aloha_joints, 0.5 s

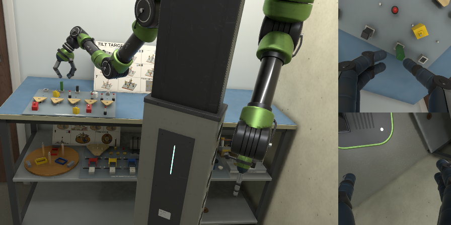R joints 0 -47 123 0 -104 0, 129 -219 758, 21 0 -98, 98 0 21, 126, tips 0 -75 146, 12 74 147, -12 74 147. L joints 64 35 74 -40 -94 -106, 281 809 961, 3 10 -99, -82 58 3, 27, tips 0 22 146, 12 -21 146, -12 -21 146. Torso joints 653. Base. Camera -948 -214 1509, 86 28 -42, 36 -93 12
[1.124, 0.605, 1.294, -0.699, -1.634, -1.850, 0.21, 0.000, 0.022, 0.146, 0.012, -0.021, 0.146, -0.012, -0.021, 0.146, 0.000, -0.827, 2.145, -0.001, -1.808, -0.004, 1.00, 0.000, -0.075, 0.146, 0.012, 0.074, 0.147, -0.012, 0.074, 0.147, 0.653, 0.000, 0.000, 0.000]

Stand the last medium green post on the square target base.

[1.153, 0.716, 1.090, -0.682, -1.612, -1.887, 0.21, 0.000, 0.022, 0.146, 0.012, -0.021, 0.146, -0.012, -0.022, 0.146, 0.003, -0.827, 2.144, -0.003, -1.808, -0.007, 1.00, 0.000, -0.075, 0.146, 0.012, 0.074, 0.147, -0.012, 0.074, 0.147, 0.653, 0.000, 0.000, 0.000]
